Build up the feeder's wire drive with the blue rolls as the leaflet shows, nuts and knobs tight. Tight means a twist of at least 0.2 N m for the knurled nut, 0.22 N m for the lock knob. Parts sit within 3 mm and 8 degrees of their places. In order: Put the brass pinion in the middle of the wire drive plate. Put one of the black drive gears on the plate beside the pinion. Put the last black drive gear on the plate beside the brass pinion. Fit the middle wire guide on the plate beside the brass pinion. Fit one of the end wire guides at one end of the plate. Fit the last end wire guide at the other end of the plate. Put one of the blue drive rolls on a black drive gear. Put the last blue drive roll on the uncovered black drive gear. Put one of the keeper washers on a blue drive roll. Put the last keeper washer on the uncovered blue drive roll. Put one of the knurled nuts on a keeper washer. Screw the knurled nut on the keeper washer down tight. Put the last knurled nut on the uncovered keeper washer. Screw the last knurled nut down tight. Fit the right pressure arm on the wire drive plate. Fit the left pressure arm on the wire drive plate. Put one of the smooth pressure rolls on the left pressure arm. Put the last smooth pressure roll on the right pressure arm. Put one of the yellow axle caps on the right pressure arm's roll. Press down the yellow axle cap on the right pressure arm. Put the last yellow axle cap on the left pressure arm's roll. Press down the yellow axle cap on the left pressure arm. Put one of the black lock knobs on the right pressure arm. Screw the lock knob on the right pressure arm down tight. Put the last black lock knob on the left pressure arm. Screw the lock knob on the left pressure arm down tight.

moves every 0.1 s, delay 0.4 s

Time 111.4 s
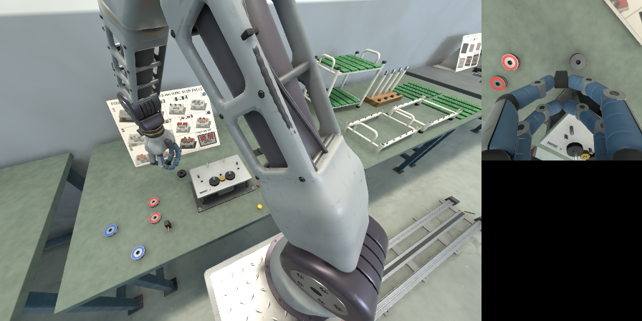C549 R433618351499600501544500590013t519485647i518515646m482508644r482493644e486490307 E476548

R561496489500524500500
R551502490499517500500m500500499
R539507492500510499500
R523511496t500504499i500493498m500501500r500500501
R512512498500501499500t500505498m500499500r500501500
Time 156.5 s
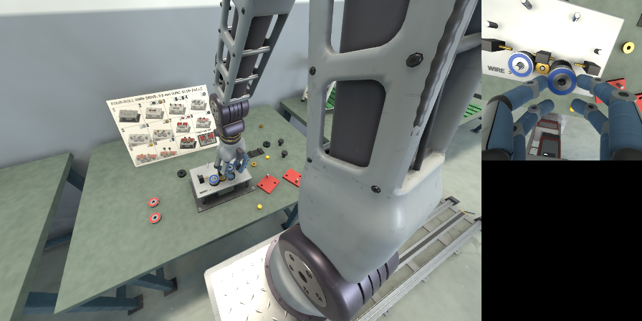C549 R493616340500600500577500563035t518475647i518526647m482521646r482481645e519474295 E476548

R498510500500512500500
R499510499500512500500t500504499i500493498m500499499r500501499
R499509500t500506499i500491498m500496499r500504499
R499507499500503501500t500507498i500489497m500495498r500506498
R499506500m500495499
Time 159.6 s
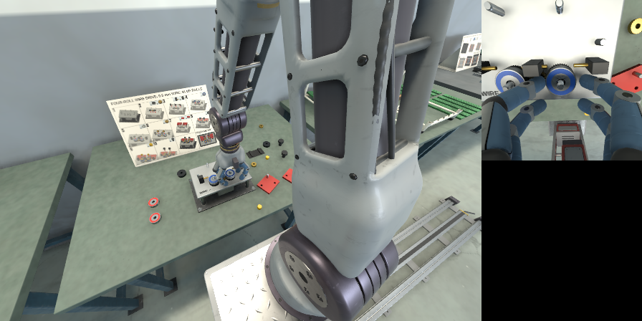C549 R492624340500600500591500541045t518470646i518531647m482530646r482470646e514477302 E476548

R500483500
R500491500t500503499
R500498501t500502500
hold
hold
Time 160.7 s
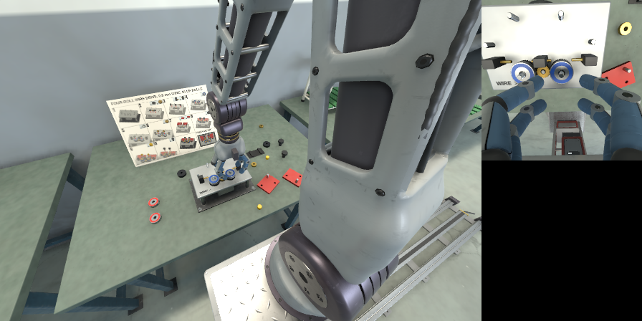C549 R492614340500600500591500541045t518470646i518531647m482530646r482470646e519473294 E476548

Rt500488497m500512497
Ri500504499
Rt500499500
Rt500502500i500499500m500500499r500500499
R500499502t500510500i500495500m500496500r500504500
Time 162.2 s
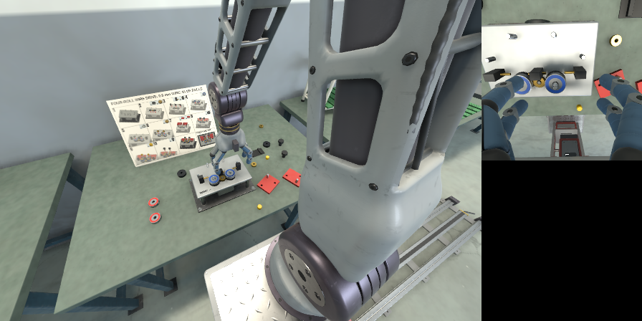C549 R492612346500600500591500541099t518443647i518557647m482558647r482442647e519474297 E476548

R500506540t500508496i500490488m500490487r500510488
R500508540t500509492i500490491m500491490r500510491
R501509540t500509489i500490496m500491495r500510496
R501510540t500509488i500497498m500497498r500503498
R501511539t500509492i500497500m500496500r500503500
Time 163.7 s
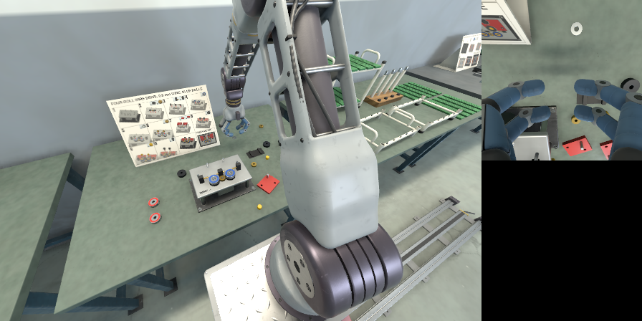C549 R493624405500600500591500541033t518474631i518523630m482523630r482477630e514499338 E476548

R500518517
R500516512
R500513507
R500510502
R500506500
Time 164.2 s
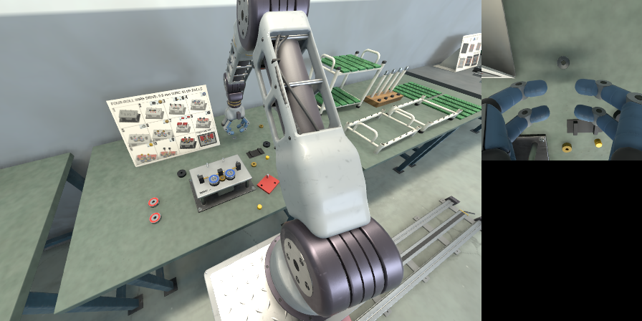C549 R493635421500600499591500541031t518476630i518523631m482523631r482476630e513513350 E476548

hold
hold
hold
R500502499
R499505497
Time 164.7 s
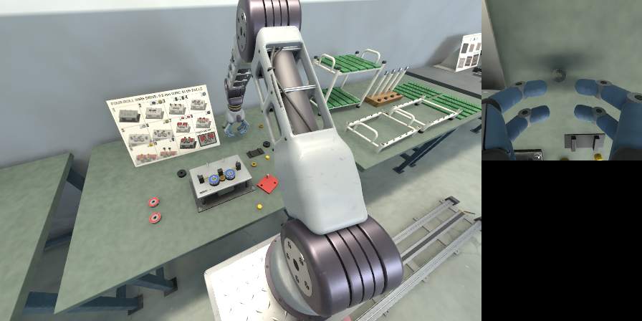C549 R493641424500600500591500541031t518476630i518523631m482523631r482476630e512518353 E476548

R499510497
R500513498
R500516499
R500516499
R500514500
R500511500
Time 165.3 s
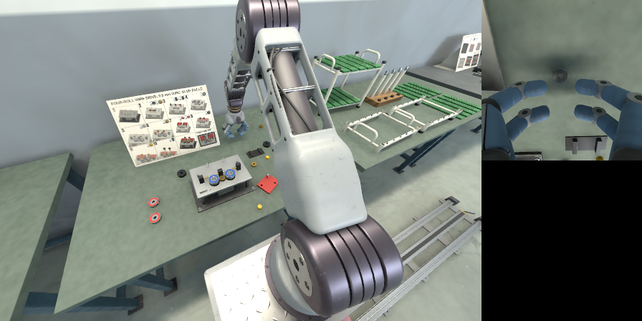C549 R493642423500600500591500541031t518476630i518523631m482523631r482476630e512519353 E476548

R500509500
R500506500
R500503500
R500502500
Rm500501500
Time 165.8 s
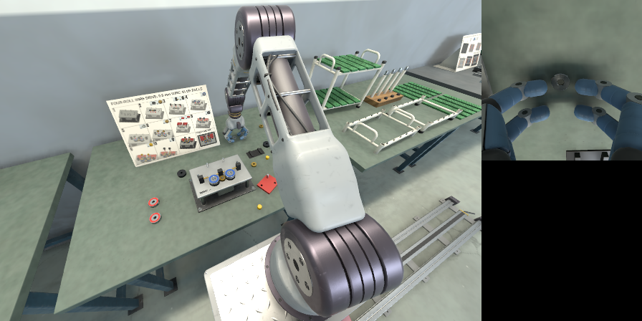C549 R493649423500600500591500541031t518476630i518523631m482523631r482476630e511523356 E476548

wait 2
R500501500t500503500i500497500m500497500r500503500
Rt500505500i500495500m500495500r500505500
hold
R500500500t500503500i500495500m500496500r500504500
Rt500502500i500495500m500496500r500504500
Rt500502500i500495500m500496500r500504500
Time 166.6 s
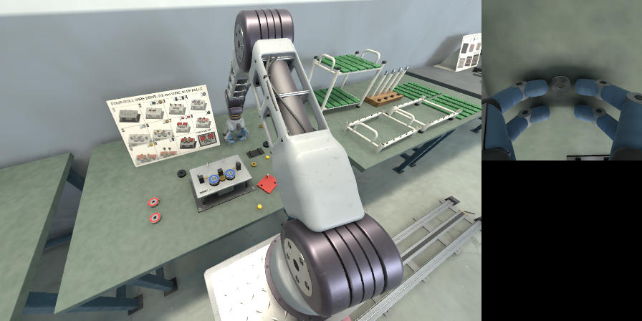C549 R493652423500600500591500541028t518478630i518522630m482522630r482478630e511524356 E476548

Rt500500501i500498500m500496500r500504500
Rt500498500i500501500m500496501r500504501
Rm500496501r500504501
Ri500501500m500495500r500505500
Rm500495500r500505500
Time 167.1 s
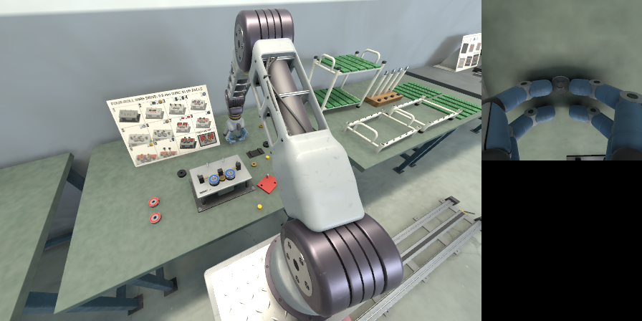C549 R493651423500600500591500541019t518482631i518516631m482516630r482484630e511524356 E476548

Rm500495500r500505500
Rm500495500r500505500
Rt500503500i500499500m500498500r500502500
Rt500505499i500496498m500497498r500503498
Rt500507498i500493497m500495497r500505497
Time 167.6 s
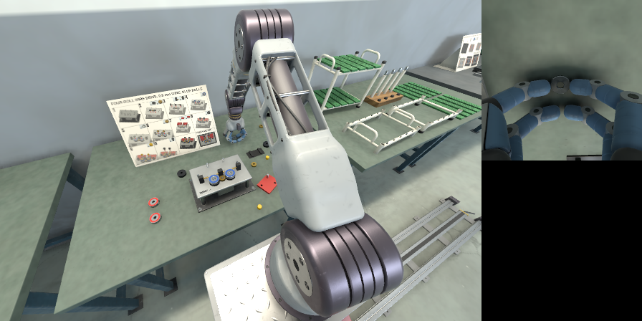C549 R493651423500600500591500541021t518480631i518517631m482510631r482490630e511524356 E476548

hold
hold
hold
hold
hold
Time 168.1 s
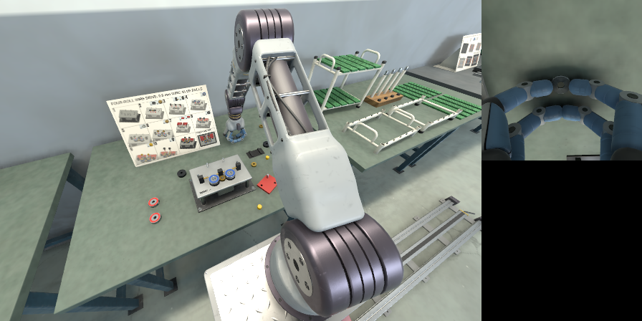C549 R493651423500600500591500541018t518483630i518516630m482506630r482494630e511524356 E476548

hold
R500500500
R500498500
R500495500
R500491500
R500487499
R500483496
R500477484500501500500
R499472471500502500500
R499468455500504500500
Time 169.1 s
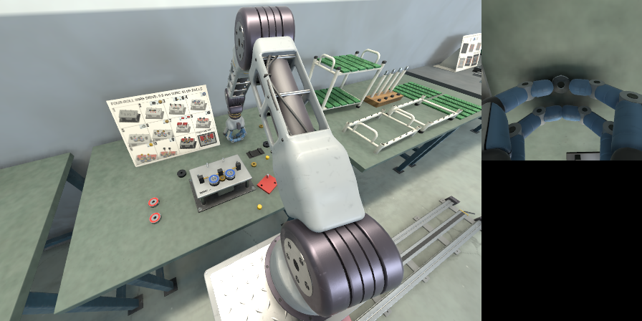C549 R493650423500600500591500541017t518483631i518517631m482506630r482494630e511523356 E476548

R498468445500505500500
R498468437500506500500
R498471435499507500500
R499474434499507500500
R498475433499507500500
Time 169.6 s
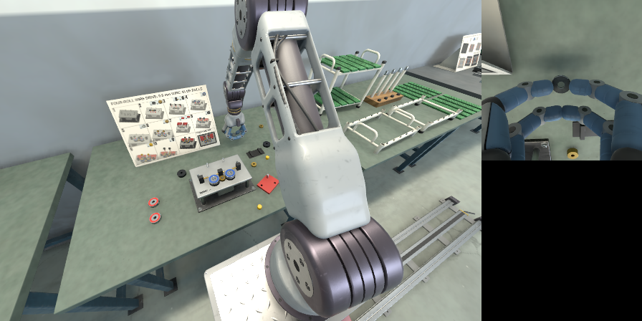C549 R493638412500600500592500539017t518483631i518517631m482506630r482494630e512509346 E476548

R498477432499507500500
R498479432499507500500
R498483432499506500500
R498487434499506500500
R498494442499505500500
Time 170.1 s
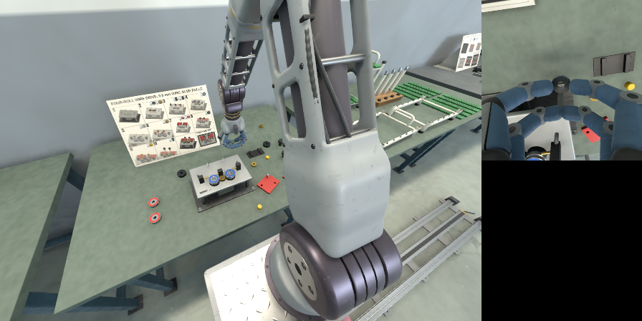C549 R492624380500600501596500528017t518483631i518517631m482506630r482494630e514488323 E476548

R498502454
R499510472499501500500
R500513487
R500510496
hold
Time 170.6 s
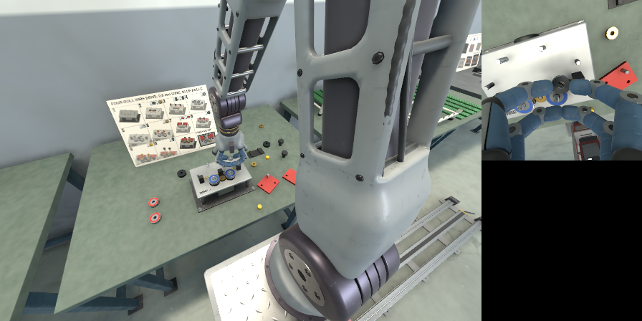C549 R491616347500600501598500518017t518483631i518517631m482506630r482494630e517475299 E476548

hold
hold
hold
R499501500
R499503500
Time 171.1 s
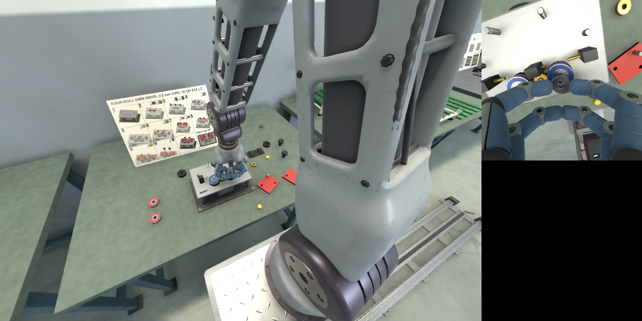C549 R491620339500600500599500517017t518483631i518517631m482506630r482494630e516475298 E476548

R499504500500499500500
R501506500500493500500
R502507500500486500500
R503509501500482500500
R503510501500482500500
R502508500500488500500
R501505500
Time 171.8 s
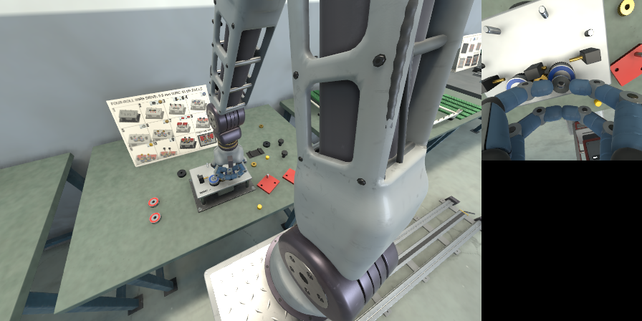C549 R491621339500600500598500520017t518483631i518517631m482506630r482494630e515476300 E476548

R500502500
hold
hold
Rt500502499i500496499m500498499r500502499
Rt500499500i500499500m500499500r500501500
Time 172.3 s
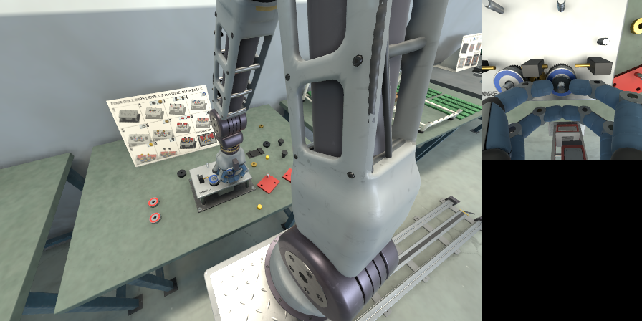C549 R492625339500600500591500542017t518483631i518517631m482506630r482494630e514478303 E476548

Ri500501500m500501500r500499500
Rt500499500
Rt500499500i500502500m500501499r500499499
Rt500498500i500502500m500501500r500499500
Rt500495500i500506500m500505500r500495500
Rt500492500i500508500m500512500r500488500
Rt500492501i500509500m500515500r500485500
Rt500494502
Rt500499500i500505500
Rt500502499i500501500
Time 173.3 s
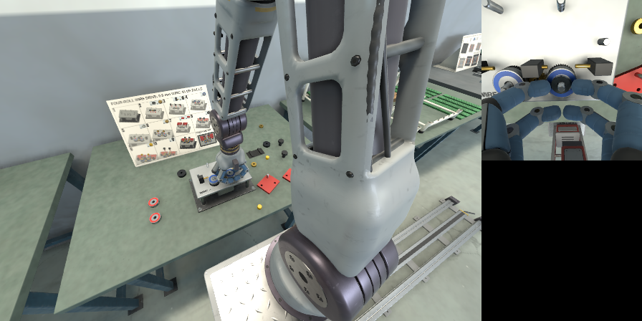C549 R492625339500600500591500542026t518479630i518521630m482510630r482490630e513478304 E476548

Rt500504499i500498500
Ri500497500
Ri500496500
hold
hold
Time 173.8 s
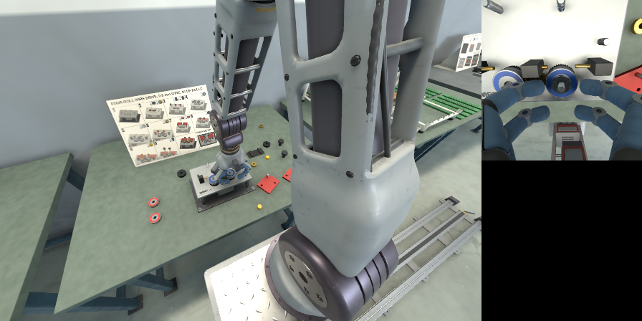C549 R492625339500600500591500542039t518474631i518528630m482523630r482476630e513478304 E476548

R500499500
hold
hold
R500499500
R500498500
R500495500
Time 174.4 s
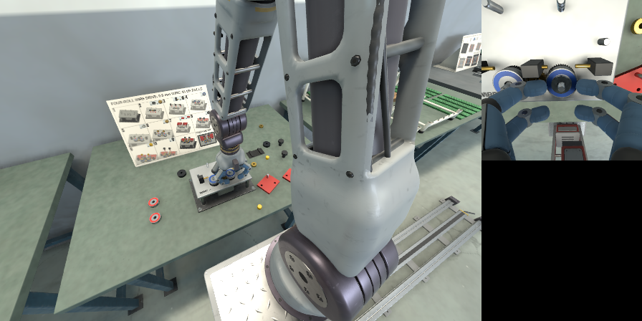C549 R492625339500600500591500542033t518476631i518525630m482524630r482476630e513478304 E476548

R500489500
R507485502
R518485506
R533489511
R547493515
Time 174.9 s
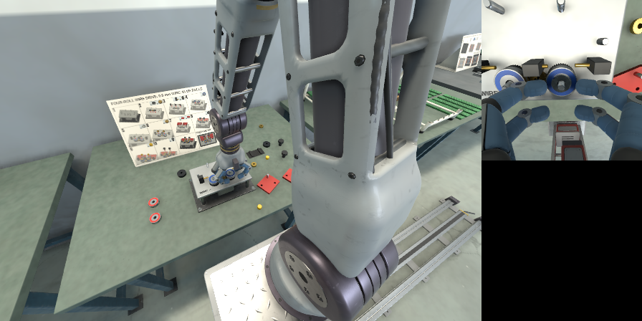C549 R492624339500600500591500542032t518476631i518524630m482524630r482476630e514477303 E476548

R558498519
R563502521
R565505521
R565507521
R565509521
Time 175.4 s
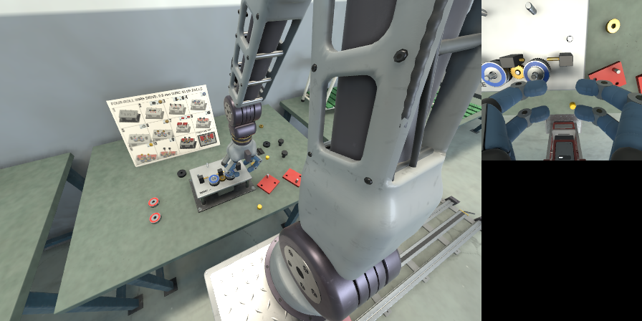C549 R501618342500600500591500542032t518476631i518524630m482524630r482476630e522474299 E476548

R565510521
R565512521
R565513521501500498500
R564515521
R564516521
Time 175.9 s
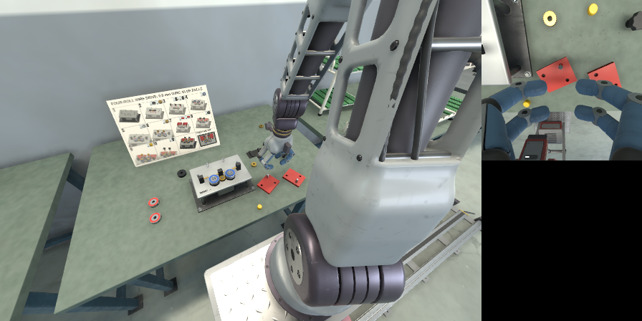C549 R535621353499600500591501542032t518476631i518524630m482524630r482476630e536476306 E476548

R563518521
R561520520
R555521518
R545522515
R531521510500500499500
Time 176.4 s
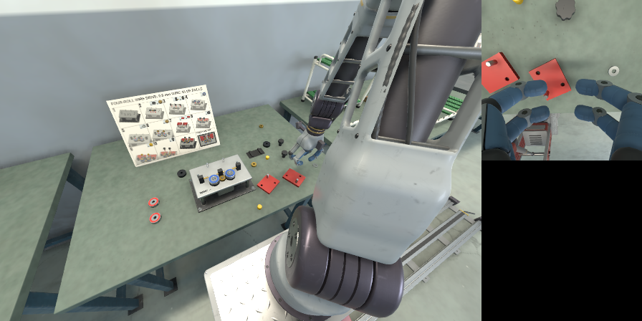C549 R567627363499600500591501542032t518476631i518524630m482524630r482476630e553483317 E476548

R516519506
R506513502
R501506501
R500502500
hold
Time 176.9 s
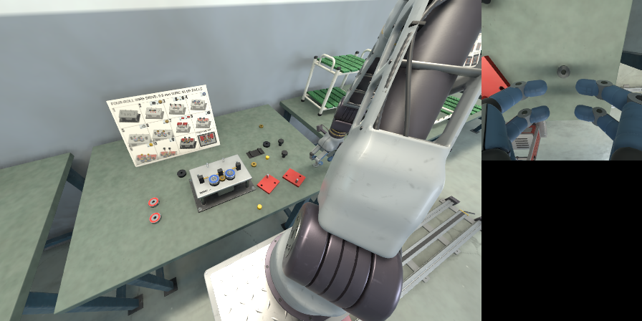C549 R590636371499600500591501542032t518476631i518524630m482524630r482476630e569494327 E476548

hold
R499501499
R497502498
R497504498
R497505498
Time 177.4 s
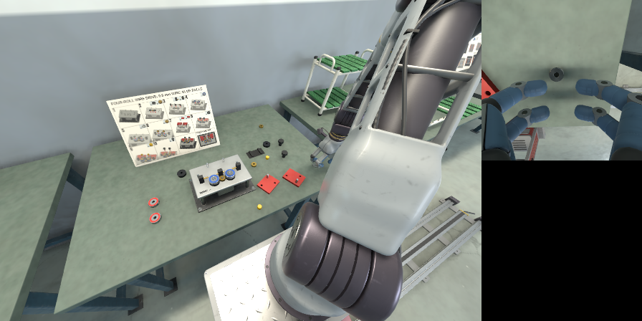C549 R593641372500600500591500542032t518476631i518524630m482524630r482476630e570497330 E476548

R498509498
R498512499
R499515500
R500515500
R500513500
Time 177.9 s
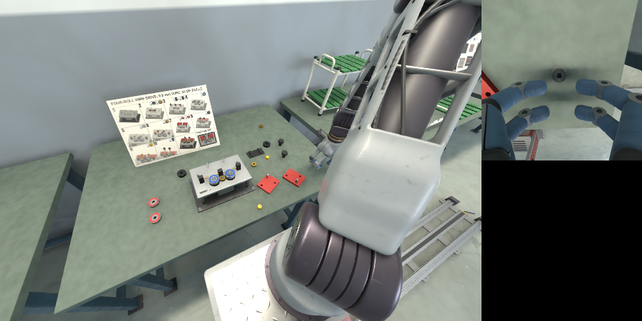C549 R592643371500600500591500542032t518476631i518524630m482524630r482476630e570497330 E476548

R500511500
R500509500
R500506500
R500503500
R500502500
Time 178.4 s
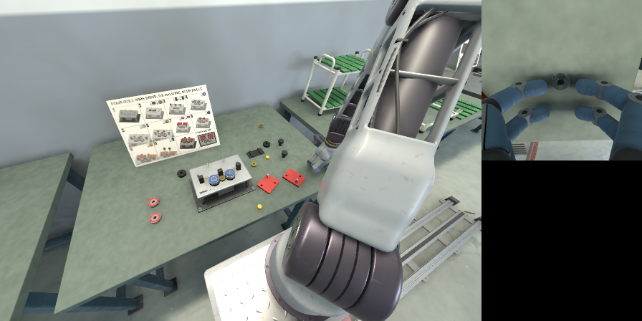C549 R592649371500600500591500542032t518476631i518524630m482524630r482476630e572501334 E476548

Rr500500501
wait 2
R500501500t500503501i500497501m500497501r500503501
Rt500505501i500495501m500496501r500504501
Rt500504500i500495500m500495500r500504500
R500501500t500503500i500495500m500495500r500505500
Rt500502500i500495500m500495500r500505500
Rt500502500i500495500m500495500
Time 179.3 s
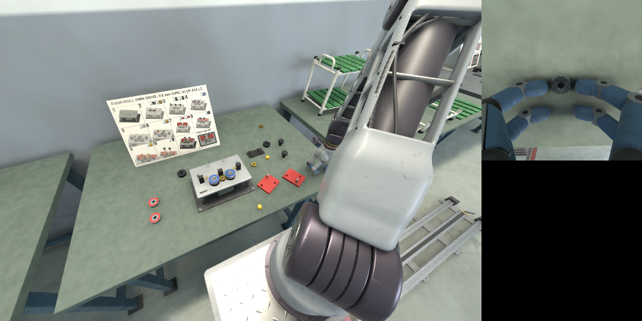C549 R591651371500600500591500542031t518477630i518524630m482523630r482477630e573503336 E476548

Rt500503500i500495500m500495500r500505500
Rt500498500i500500499m500495500r500505500
Ri500500499m500495500r500505500
R500500500m500495500r500505500
R500498500m500495500r500504500
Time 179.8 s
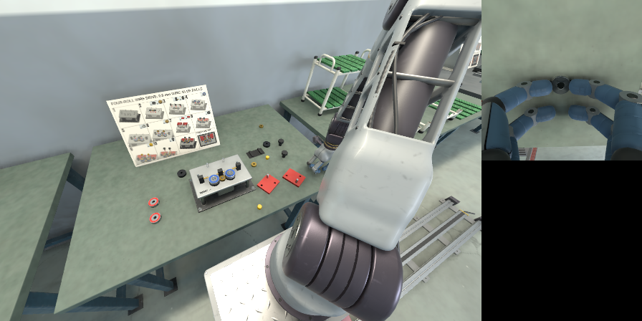C549 R591651371500600500591500542018t518482631i518516631m482515630r482484630e573503336 E476548

R500496500m500495500r500505500
R500494500m500496500r500505500
R500490500t500504500i500499500m500499500r500501500
R499486499t500506498i500495498m500496497r500503497
R492482497t500505500i500497501m500497500r500503500
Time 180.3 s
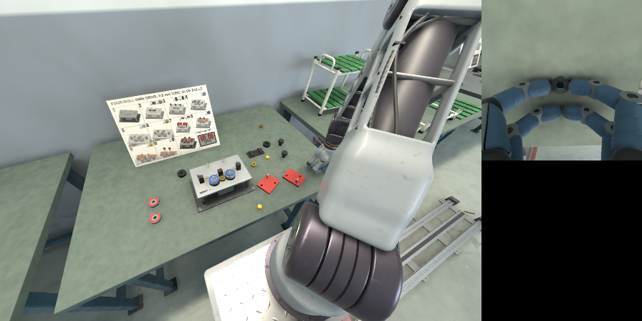C549 R591651371500600500591500542020t518480631i518516630m482508630r482491630e573503335 E476548

R481481494t500506500i500496501m500498500r500503500
R467478490500498500500t500505501i500496501m500498500
R454476485500497500500t500505500i500495500
R445475482500496500500t500505500i500495500
R440476480500496500500t500505500i500495500
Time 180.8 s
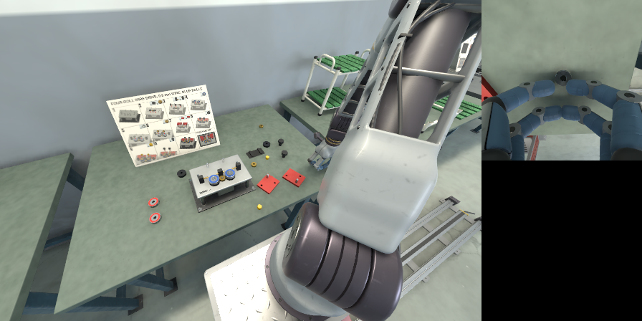C549 R589645370500600501591500541011t518486630i518513630m482506631r482493631e570499332 E476548

R438478480499495501500t500504500i500496500
R438480479499495501500t500501499i500497498m500495497r500505497
R438481480499495501500t500501498i500496497m500494497r500506497
R437481480500495501500
R437482480500495501500
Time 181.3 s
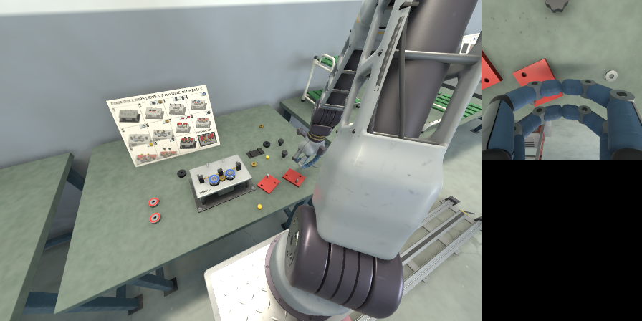C549 R565633362501600501588499547000t518493631i518507631m482506632r482493632e554486323 E476548

R437484479500496501500m500495497
R436485479499496501500i500497499r500505498
R435486479499495501500m500496498
R435487480500495501500m500496497r500504497
R435488479500495501500r500504497
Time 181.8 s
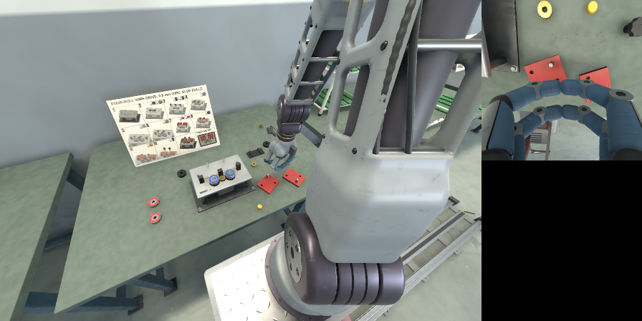C549 R534623352501600501584499554000t518493630i518506630m482506631r482494631e536477309 E476548

R436490479499496501500m500496497
R437493480499496501500
R443498482m500497498r500503498
R453503485499498502500
R467508490
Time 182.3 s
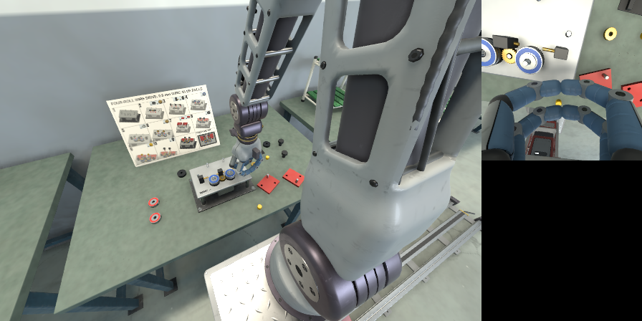C549 R502617341501600501579498561000t518493630i518506630m482506631r482494631e523473297 E476548

R482513495
R493512499m500497498
R498506500i500498498
R499501500
Rr500502498
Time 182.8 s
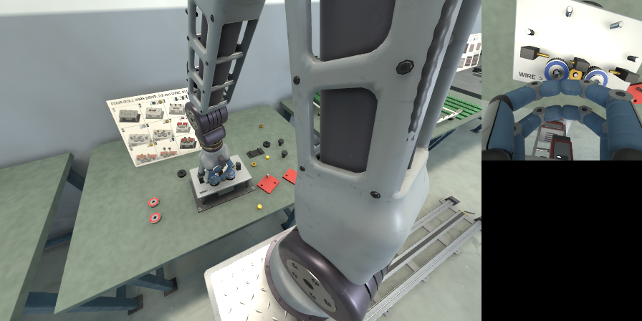C549 R480617334500600500577499564000t518493630i518506630m482506631r482494631e513475294 E476548

Ri500498499
R500499500t500501500m500498498
R501493500t500496501i500503500m500504500r500497500
R503487501t500488502i500512501m500514501r500487501
R512485505t500484501i500517501m500519501r500481501
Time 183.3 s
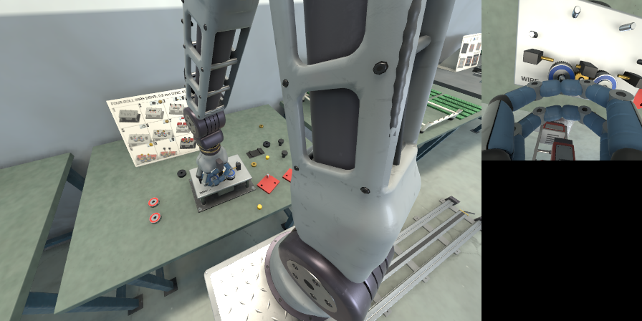C549 R478620333500600500577500564000t518493630i518506630m482506631r482493630e510476296 E476548

R524488509t500487500i500515500m500516500r500484500
R540492513500502499500t500493500
R552497517500503499500m500503500r500497500
R561502520500504499500t500500499i500501500
R564505521501505500500m500499500
R565508522501505499500r500501500
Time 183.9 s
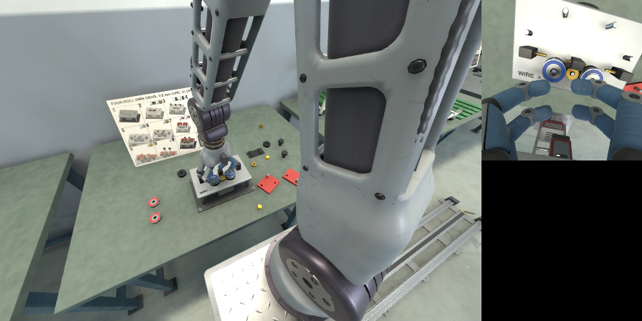C549 R483615335499600500577500564027t518478631i518521631m482523631r482477631e516474293 E476548

R565509522500505499500
R565511522500505499500
R565511521501505499500m500499500r500501500
R565513521501504498500
R565514521500504498500
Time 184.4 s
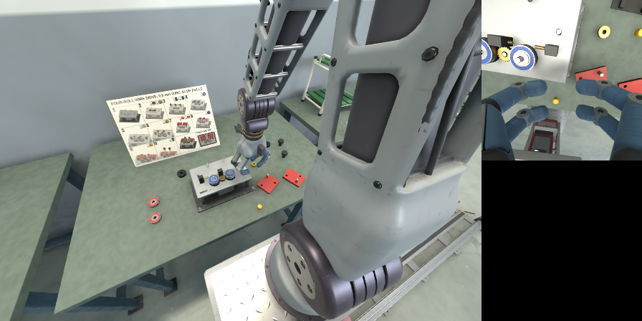C549 R509615343499600500581501559032t518476630i518524630m482525631r482474631e527473296 E476548

R564515522500505499500
R564516521500505499500
R564517521500505499500
R563519521500505499500
R562520521501504499500
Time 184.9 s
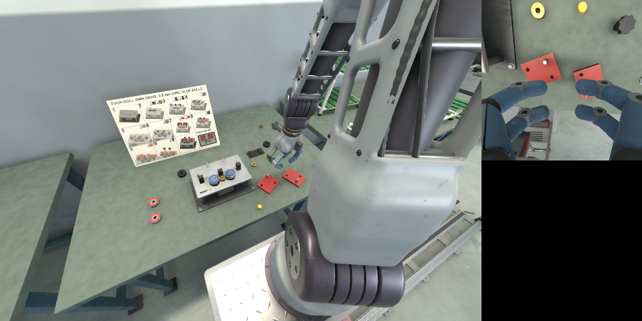C549 R544621355499600500586501551032t518476630i518524630m482524631r482476631e540477308 E476548

R558522520501503498500
R549522516500503498500
R538522513
R524520508
R511517504
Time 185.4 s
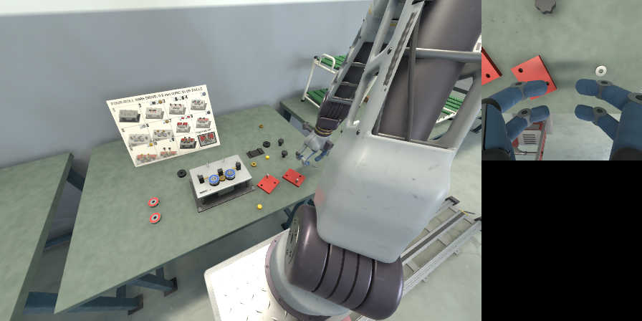C549 R575630365499600500590501544032t518476630i518524630m482524631r482476631e558486320 E476548

R503510501
hold
hold
hold
R500502500
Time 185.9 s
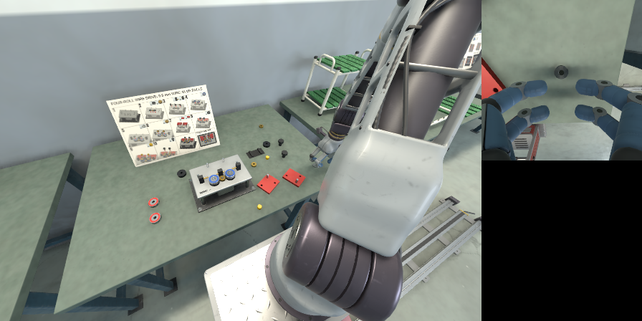C549 R591640371500600500591500542032t518476630i518524630m482524631r482476631e569495329 E476548

R500505500
R500510500
R500513500
R500515501
R500516500
R500515500
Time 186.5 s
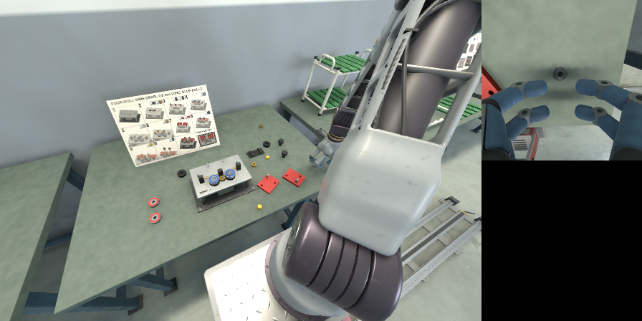C549 R592642371501600500591499542032t518476630i518524630m482524631r482476631e570496330 E476548

R500512500
R500509500
R500506500
R500503500
R500502500
